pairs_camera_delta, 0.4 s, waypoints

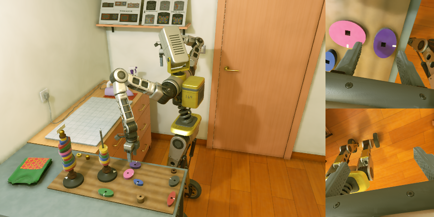R 17 -368 2042, 2 88 47, 41 -44 80, 110. L -181 287 1513, -2 88 48, 33 -45 83, 60. Base. Camera 1894, -2 -88 -47

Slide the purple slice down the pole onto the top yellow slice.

R: position x=+0 y=+0 z=+0 | L: position x=+5 y=+16 z=+25 rotation rx=-0.4 ry=-3.5 rz=-4.6 | base forward=+0 left=+0 turn_left=+0.0
